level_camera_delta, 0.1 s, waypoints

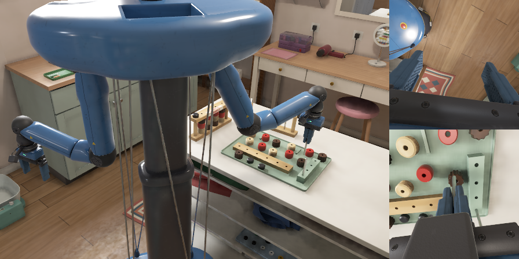R 517 834 1300, 0 100 -1, 81 0 -58, 7. L -623 886 1103, 0 100 0, -90 0 43, 94. Base. Camera 1768, 1 52 86, 100 -2 0

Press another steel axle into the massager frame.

R480497569501500499493 L500500500 B500501500
